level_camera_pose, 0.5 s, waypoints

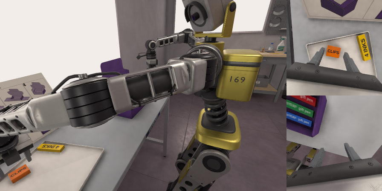R 47 276 987, 0 100 0, -16 0 99, 64. L -436 384 337, -29 93 22, 59 -1 81, 62. Base. Camera 438, -1 40 92, 100 3 0
R512569497500600500484500599064 L391596334471593522559499581062 B500500500

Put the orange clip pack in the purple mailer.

L391604334470593522559499581062
